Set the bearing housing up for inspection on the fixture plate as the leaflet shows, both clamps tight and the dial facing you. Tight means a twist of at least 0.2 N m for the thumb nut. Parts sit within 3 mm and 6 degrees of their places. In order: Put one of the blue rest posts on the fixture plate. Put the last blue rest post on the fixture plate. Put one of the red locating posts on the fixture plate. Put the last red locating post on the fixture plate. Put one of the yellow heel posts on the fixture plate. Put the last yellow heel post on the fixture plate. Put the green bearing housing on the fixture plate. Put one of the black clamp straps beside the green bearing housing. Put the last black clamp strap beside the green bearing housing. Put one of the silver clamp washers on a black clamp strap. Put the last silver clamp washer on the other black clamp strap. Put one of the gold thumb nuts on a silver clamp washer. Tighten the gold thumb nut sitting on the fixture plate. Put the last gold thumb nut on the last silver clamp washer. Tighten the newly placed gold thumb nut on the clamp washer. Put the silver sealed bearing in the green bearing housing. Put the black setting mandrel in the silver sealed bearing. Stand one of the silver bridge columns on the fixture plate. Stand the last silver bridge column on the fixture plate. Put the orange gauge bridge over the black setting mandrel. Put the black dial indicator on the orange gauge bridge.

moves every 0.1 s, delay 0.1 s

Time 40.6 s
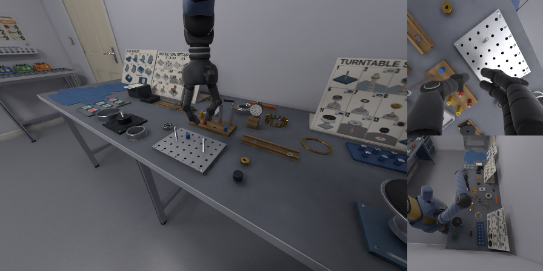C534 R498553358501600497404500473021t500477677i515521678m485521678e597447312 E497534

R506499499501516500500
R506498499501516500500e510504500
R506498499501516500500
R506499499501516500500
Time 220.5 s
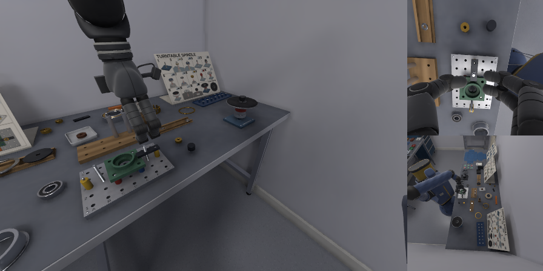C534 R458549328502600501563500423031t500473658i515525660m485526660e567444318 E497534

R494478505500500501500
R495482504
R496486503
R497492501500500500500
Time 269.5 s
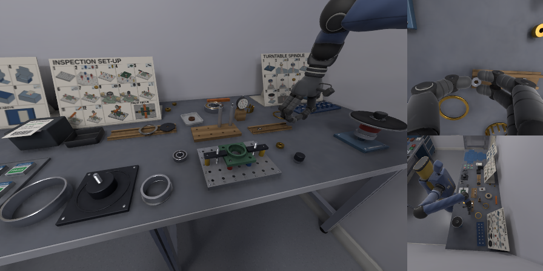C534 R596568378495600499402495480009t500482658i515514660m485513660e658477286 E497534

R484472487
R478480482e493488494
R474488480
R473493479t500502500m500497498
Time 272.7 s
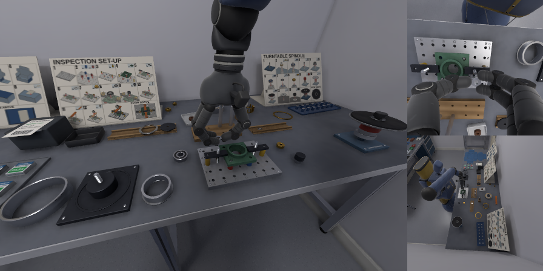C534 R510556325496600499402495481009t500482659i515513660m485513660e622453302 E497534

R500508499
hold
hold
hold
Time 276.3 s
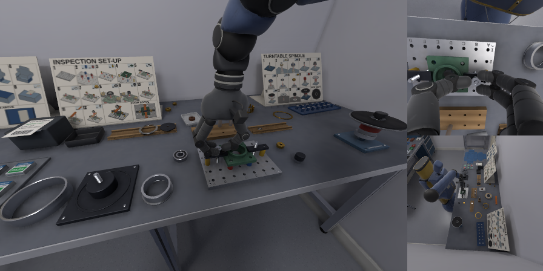C534 R510563324495600498402495481009t500482659i515513660m485513660e623456305 E497534

R499501499
hold
hold
hold
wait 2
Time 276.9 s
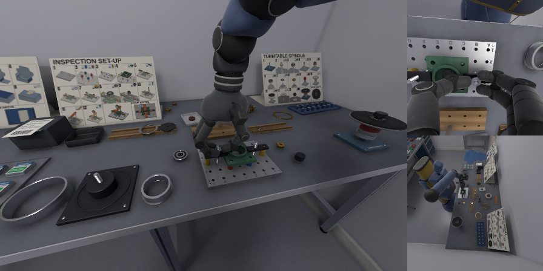C534 R510564324495600498402495481009t500482659i515513660m485513660e623456305 E497534

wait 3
R499498499t500501499i500499500
Rt500501500i500499500m500499500
R499498499t500499500i500501500m500501500
Rt500497500i500503500m500503500
Rt500496500i500504500m500504500
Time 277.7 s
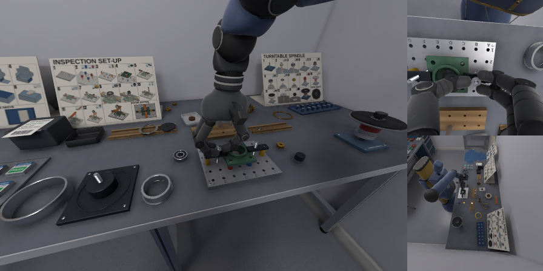C534 R510564324495600498402494481010t500481659i515514660m485513660e623456305 E497534

Ri500504500m500504500
Rt500499500i500503500m500504500
Rt500501500i500502500
hold
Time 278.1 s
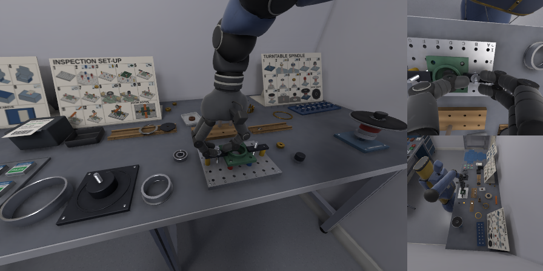C534 R510564324495600498402494481017t500478659i515517660m485517660e623456305 E497534

hold
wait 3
R499493499t500500499
R500487499
R500479499
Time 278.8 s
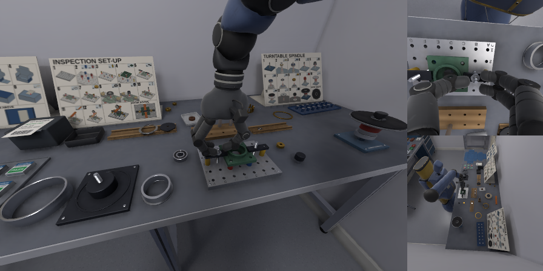C534 R510563324495600498402494480018t500479659i515519660m485519660e623456305 E497534

R500473500500499500500e504492485
R505471504500496500500
R511474508500493499500t500496500i500504500m500504500
R515483512500489499500t500488502i500513500m500513500
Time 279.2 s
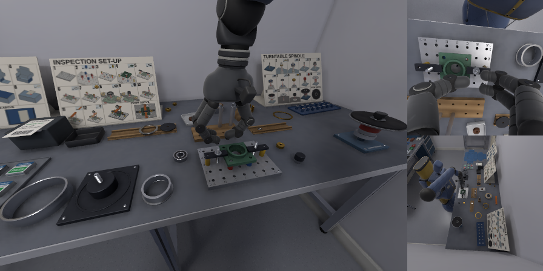C534 R512552325494600498403494477018t500479658i515519660m485519660e625453299 E497534

R516491513501485499500t500483505i500521508m500520508
R516497513501483499500t500482513i500522516m500522516e508501492
R515498513501483499500t500485514
R515498512501483499500
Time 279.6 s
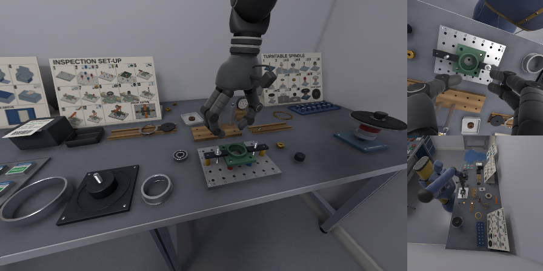C534 R519548331495600497410495456060t500460668i515542672m485542672e628453295 E497534

R514499511501484499500
R513499510501483499500e504499494
R513499510501483499500
R513499509501484499500
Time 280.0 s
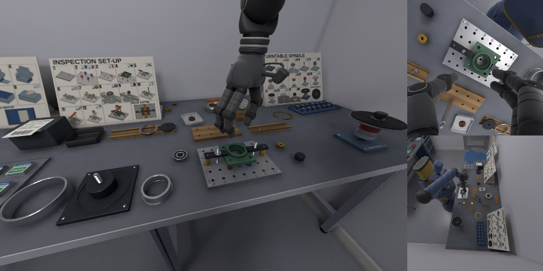C534 R525548336496600497424495435069t500453675i515545676m485545676e631454293 E497534

R513500510501484499500
R513499510501483499500
R513498510501483499500e502499495
R512498510501484499500
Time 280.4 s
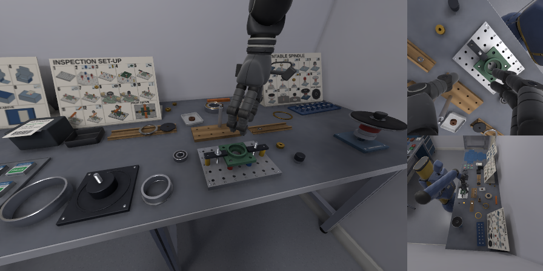C534 R532548340497600497442496419069t500454675i515545676m485545676e633454291 E497534

R511498510501484499500
R512499510501483499500
R513499509501483499500
R514499509501484499500e505501494
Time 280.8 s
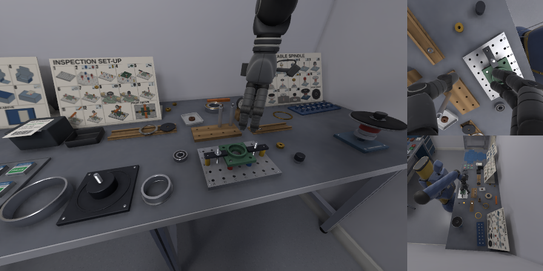C534 R537548345499600497464497407069t500454675i515545676m485545676e634454290 E497534

R514499510501484499500
R514499511501483499500
R513499511502483500500
R514500511502484500500e506502495
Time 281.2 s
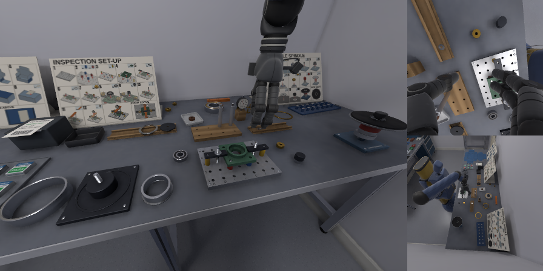C534 R544548350500600498488498401069t500454675i515545676m485545676e635454288 E497534

R515501511501484499500
R515503513501483499500
R516506515501484500500
R517512517501488500500
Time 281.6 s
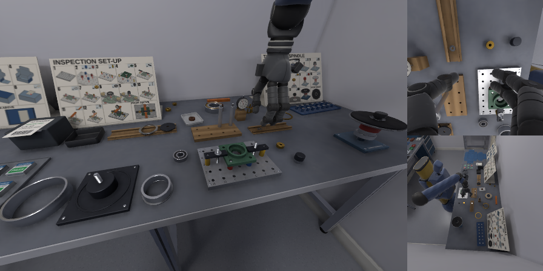C534 R549549354500600499509499400069t500454675i515545676m485545676e637455287 E497534

R516519517501492500500
R512524513e508512509
R508525507
R503522502
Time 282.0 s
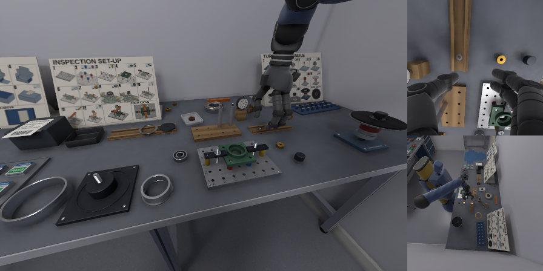C534 R557559362499600499522499403069t500454675i515545676m485545676e640460289 E497534

R501519501
R499515499
R499510499
R499504498
